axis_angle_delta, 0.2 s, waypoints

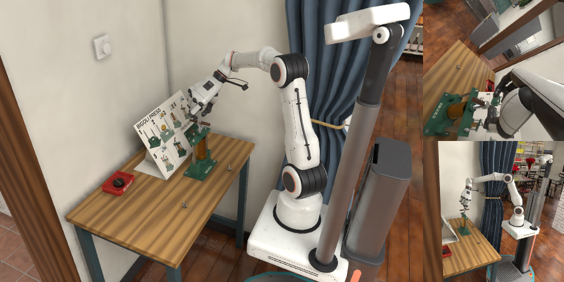R 587 -251 1140, 35 -4 -94, 28 96 6, 15, tips 25 42 154, 25 93 156, 9 63 95, -14 59 84, -31 58 76. Base. Camera -30 911 1889, 36 -75 -55, -90 -43 0

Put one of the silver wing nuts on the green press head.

position: -0.9 4.3 -0.4; rotation: -0.62 -0.14 0.77 0.4; gripper: 1.7; thumb: 0.0 -0.2 0.1; index: -0.1 0.1 0.0; middle: 0.0 -0.1 0.8; ring: 0.0 -0.3 0.5; little: 0.1 -0.3 0.4
base: 0.0 0.0 0.0
